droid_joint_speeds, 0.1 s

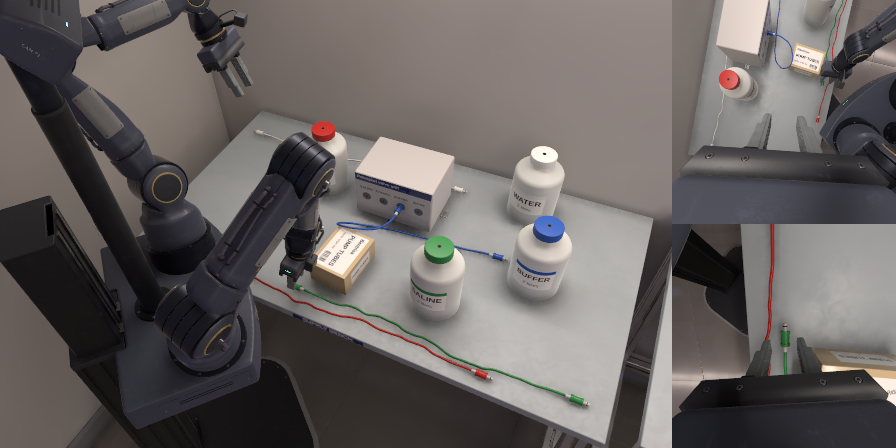R joints -28 59 4 116 -27 20 -76, 298 33 50, -15 15 -98, 71 70 0, 36. L joints 18 -19 5 102 0 81 -60, 314 306 455, 26 -25 -93, -68 -73 0, 36. Torso joints 590. Base. Camera 143 -836 1176, 21 65 -73, 92 -38 -7

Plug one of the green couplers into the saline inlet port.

[-0.05, 0.11, -0.12, 0.03, -0.03, -0.26, 0.08, 0.67, 0.00, 0.00, 0.00, 0.00, 0.00, 0.00, 0.00, 0.68, 0.000, 0.000, 0.000, 0.00]
